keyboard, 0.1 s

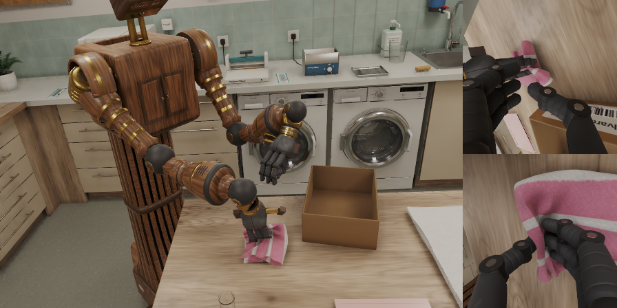R 28 786 965, 20 89 40, -6 42 -91, 2, tips 0 -9 144, 23 11 146, 0 10 146, -23 20 146. L 81 669 1071, -37 81 -45, 51 58 63, 9, tips 0 -6 139, 23 -33 147, 0 -33 147, -23 -32 147. Camera 827, -4 47 88, 100 9 0

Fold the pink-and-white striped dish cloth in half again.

R> d1 f1 w4 x1
